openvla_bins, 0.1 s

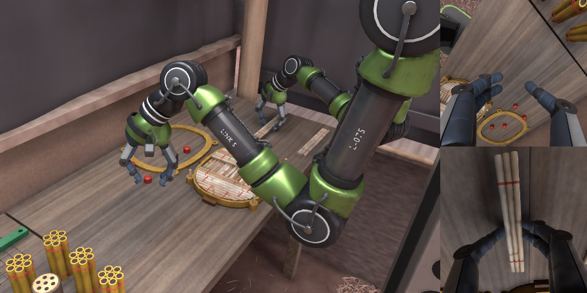R 177 -83 1392, -5 85 53, 85 32 -43, 27, tips 0 -22 145, 12 21 147, -12 21 147. L -149 65 843, -5 85 53, -100 0 -10, 36, tips 0 27 145, 12 -26 147, -12 -26 146. Base. Camera 675, 5 -85 -53

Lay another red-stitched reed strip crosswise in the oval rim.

130 132 120 129 126 128 47 128 128 128 128 128 128 128 128 128 128 128 128 128 128 128 73 128 128 128 128 128 128 128 128 128 128 128 128
